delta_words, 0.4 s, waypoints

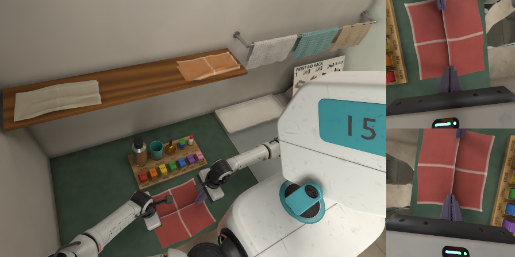R 143 1011 384, -19 98 -9, -44 0 90, 2. L -34 1010 298, 18 98 9, 44 0 -90, 2. Base. Camera 1792, 9 79 61, 99 -12 0

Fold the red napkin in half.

R right 1 up 2 tipaway 0 close 2 L up 2 near 1 tipaway 0 close 2 B499500500
